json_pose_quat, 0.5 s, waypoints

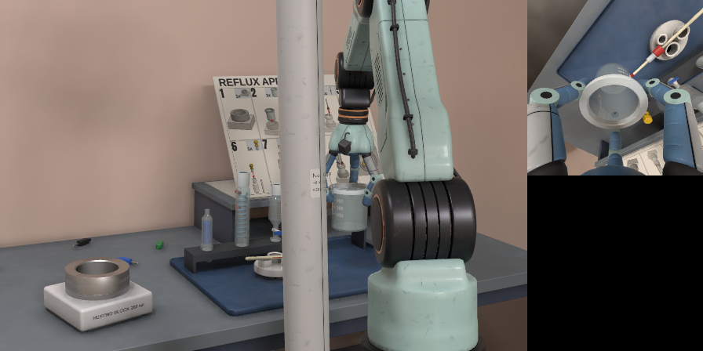R 450 -208 1046, 0 0 -100, 96 29 0, 66, tips 0 -44 146, 34 20 146, -34 20 146. Base. Camera -776 640 1403, 86 -46 -21, -46 -89 3
{"arm": {"position": [0.450, -0.208, 1.046], "rotation": [0.001, 0.597, 0.802, 0.000], "gripper": 0.066, "thumb": [0.000, -0.044, 0.146], "index": [0.034, 0.020, 0.146], "middle": [-0.034, 0.020, 0.146]}, "base": [0.000, 0.000, 0.000]}

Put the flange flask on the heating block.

{"arm": {"position": [0.448, -0.111, 1.061], "rotation": [0.000, 0.580, 0.814, -0.002], "gripper": 0.051, "thumb": [0.000, -0.031, 0.143], "index": [0.010, 0.009, 0.138], "middle": [-0.012, 0.010, 0.139]}}
